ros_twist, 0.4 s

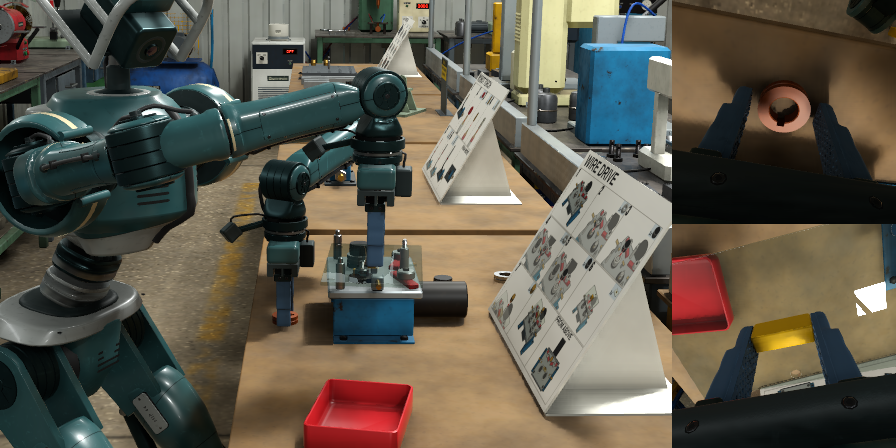R 558 -187 180, 0 0 -100, -36 93 0, 43. L 337 -16 16, 0 0 -100, -38 92 0, 51. Base. Camera 1095 -1500 554, -40 89 -23, 91 41 1

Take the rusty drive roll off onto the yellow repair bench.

right_twist: {linear: {x: 0.000, y: 0.000, z: 0.000}, angular: {x: 0.00, y: 0.00, z: 0.00}}
right_gripper: {position: 0.033}
left_twist: {linear: {x: -0.001, y: -0.001, z: 0.118}, angular: {x: 0.00, y: 0.00, z: 0.25}}
left_gripper: {position: 0.065}
cmd_vel: {linear: {x: 0.000, y: 0.000}, angular: {z: 0.000}}
